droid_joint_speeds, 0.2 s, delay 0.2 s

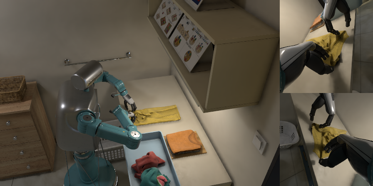R joints 86 26 -93 134 37 -82 73, 383 0 33, 0 0 -100, 81 59 0, 36, tips 15 22 124, 21 72 125, 4 72 125. L joints 51 58 -51 139 52 -70 27, 408 154 35, -1 0 -100, -72 69 0, 36, tips 15 -21 124, 21 -72 125, 4 -72 125. Torso joints 209. Base. Camera 261 -1419 1378, 12 79 -60, 99 -17 -3

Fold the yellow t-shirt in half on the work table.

[-0.03, 0.00, -0.02, -0.02, -0.04, 0.02, 0.00, 0.63, 0.000, 0.000, 0.000, 0.000, 0.000, 0.000, 0.000, 0.000, 0.000, -0.04, 0.01, -0.01, -0.01, -0.04, 0.04, -0.01, 0.62, 0.000, 0.000, 0.000, 0.000, 0.000, 0.000, 0.000, 0.000, 0.000, 0.000, 0.000, 0.000, 0.00]
